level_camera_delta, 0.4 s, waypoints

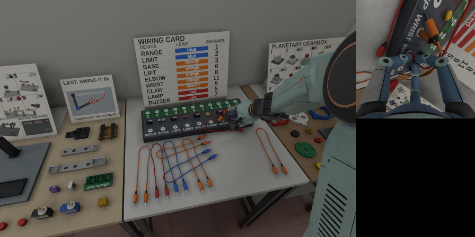R 252 532 544, -16 75 64, -13 -66 74, 7, tips 0 -17 146, 8 2 141, -9 3 141. Base. Camera 598, 0 72 70, 100 0 0

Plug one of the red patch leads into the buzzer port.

R500501501500500500508t500496500i509509505m491508506
